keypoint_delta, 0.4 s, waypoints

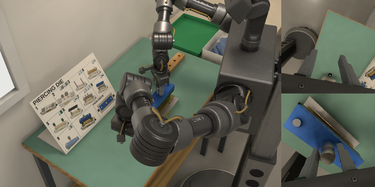R 72 1102 1145, 0 100 0, -35 0 94, 38. L -58 963 724, 0 100 0, -90 0 44, 45. Base. Camera 2119, -1 70 71, 100 2 0

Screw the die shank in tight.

R499501500537499539466499460 L500500500 B500500500
